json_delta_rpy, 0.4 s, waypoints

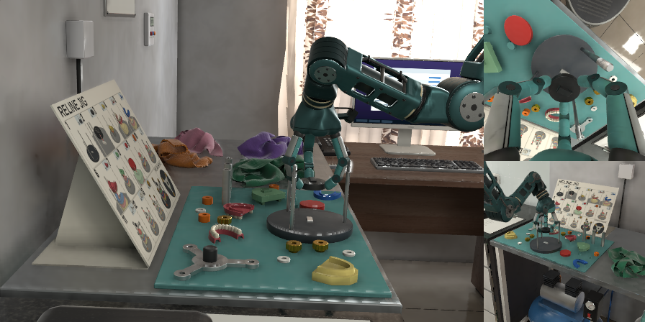R 493 -149 108, 0 0 -100, 25 97 0, 49, tips 0 -33 152, 29 16 152, -28 16 151. Base. Camera 984 862 400, -32 -92 -23, -95 32 3

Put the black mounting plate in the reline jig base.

{"arm": {"position": {"x": 0.2, "y": 0.3, "z": -43.2}, "rotation": {"roll": -0.2, "pitch": -0.2, "yaw": -4.8}, "grip": 0.23, "thumb": {"thumb_x": 0.0, "thumb_y": 7.4, "thumb_z": -2.1}, "index": {"index_x": -9.3, "index_y": -5.9, "index_z": -2.9}, "middle": {"middle_x": 9.4, "middle_y": -4.9, "middle_z": -2.8}}}
